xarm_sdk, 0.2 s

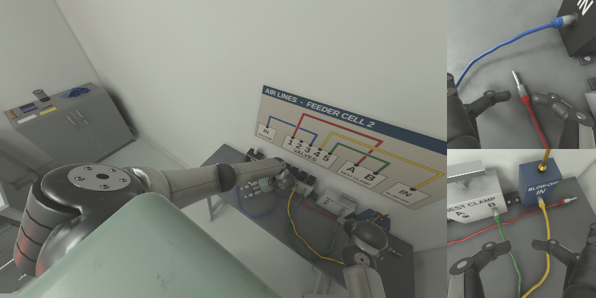R 581 -279 105, 50 -23 -83, -26 -96 10, 29, tips 0 -24 129, 23 103 129, 0 23 131, -23 102 129. L 580 162 22, 9 55 -83, 94 -31 -10, 30, tips 0 25 129, 23 -103 129, 0 -23 131, -23 -103 129. Base. Camera 119 46 807, 54 40 -74, 59 -81 0
right.set_servo_cartesian([580.6, -279.0, 105.5, 173.1, -32.9, -11.7])
right.set_gripper_position(199)
right.move_thumb(0.0, -24.5, 128.8)
right.move_index(23.0, 103.0, 128.7)
right.move_middle(0.0, 22.7, 130.8)
right.move_ring(-23.0, 102.4, 129.2)
left.set_servo_cartesian([579.9, 161.7, 21.6, -173.0, -33.0, 67.8])
left.set_gripper_position(202)
left.move_thumb(0.0, 24.7, 128.8)
left.move_index(23.0, -102.6, 129.1)
left.move_middle(0.0, -23.1, 130.6)
left.move_ring(-23.0, -102.9, 128.6)
base.move(0.0, 0.0, 0.0)

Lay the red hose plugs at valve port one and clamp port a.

right.set_servo_cartesian([580.8, -279.2, 105.3, 173.1, -32.9, -11.7])
right.set_gripper_position(201)
right.move_thumb(0.0, -24.0, 129.4)
right.move_index(23.0, 102.9, 128.8)
right.move_middle(0.0, 22.6, 130.7)
right.move_ring(-23.0, 102.5, 129.2)
left.set_servo_cartesian([579.6, 163.5, 9.3, -172.7, -32.6, 67.2])
left.set_gripper_position(205)
left.move_thumb(0.0, 24.1, 129.0)
left.move_index(23.0, -102.7, 129.1)
left.move_middle(0.0, -22.4, 130.5)
left.move_ring(-23.0, -103.0, 128.4)
base.move(0.1, 0.0, 0.0)
